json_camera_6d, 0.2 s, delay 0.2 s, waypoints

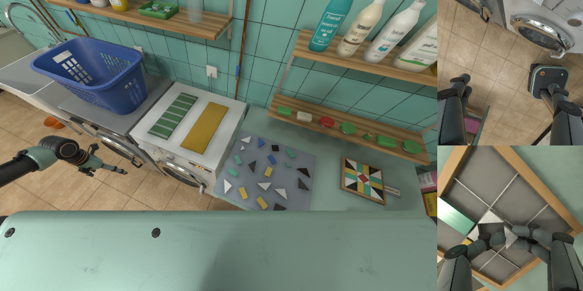R 751 409 665, 0 50 87, 82 -49 29, 8, tips 0 -14 130, 12 11 131, -12 10 130. L -511 124 671, 0 50 87, 100 0 0, 126, tips 0 75 145, 12 -74 147, -12 -74 147. Base. Camera 801, 0 -50 -87
{"right": {"position": [0.751, 0.409, 0.665], "rotation": [-0.571, -0.712, 0.409, 0.821, -0.493, 0.288], "gripper": 0.008, "thumb": [0.000, -0.014, 0.130], "index": [0.012, 0.011, 0.131], "middle": [-0.012, 0.010, 0.130]}, "left": {"position": [-0.511, 0.124, 0.671], "rotation": [0.002, -0.865, 0.501, 1.000, 0.001, -0.002], "gripper": 0.126, "thumb": [0.000, 0.075, 0.145], "index": [0.012, -0.074, 0.147], "middle": [-0.012, -0.074, 0.147]}, "base": [0.000, 0.000, 0.000]}

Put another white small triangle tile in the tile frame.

{"right": {"position": [0.750, 0.410, 0.669], "rotation": [-0.564, -0.716, 0.412, 0.826, -0.488, 0.283], "gripper": 0.004, "thumb": [0.000, -0.013, 0.129], "index": [0.012, 0.009, 0.130], "middle": [-0.012, 0.008, 0.129]}, "left": {"position": [-0.511, 0.124, 0.671], "rotation": [0.002, -0.866, 0.501, 1.000, 0.001, -0.003], "gripper": 0.126, "thumb": [0.000, 0.075, 0.145], "index": [0.012, -0.074, 0.147], "middle": [-0.012, -0.074, 0.147]}, "base": [0.000, 0.000, 0.001]}
